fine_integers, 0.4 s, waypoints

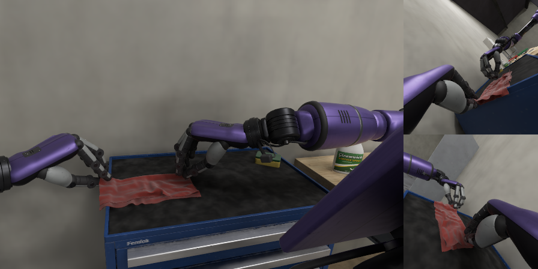R 765 352 44, 29 41 -87, 49 71 50, 0, tips 26 71 217, 37 92 219, 7 90 219, -22 92 213, -48 96 191. L 794 606 31, 35 -67 -66, -31 58 -75, 0, tips 25 -67 219, 37 -90 220, 7 -85 218, -22 -88 213, -48 -92 191. Camera 12 541 431, 90 -29 -32, -29 -96 5
76526,35222,4371,8619,27576,7364,0,2593,7099,21724,3683,9161,21939,695,8985,21914,-2202,9229,21311,-4781,9596,19114,79442,60597,3104,-6510,26112,-11886,0,2527,-6725,21910,3668,-8975,22023,723,-8469,21795,-2189,-8820,21296,-4771,-9162,19141

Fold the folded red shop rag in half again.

76025,35339,3535,8565,27589,7469,0,2613,7199,21647,3664,8956,21867,693,8975,21915,-2202,9302,21310,-4788,9649,19114,79420,60236,4776,-6670,26614,-10865,60,2791,-8658,21308,3564,-7969,21671,730,-8376,21742,-2189,-8872,21294,-4772,-9156,19142
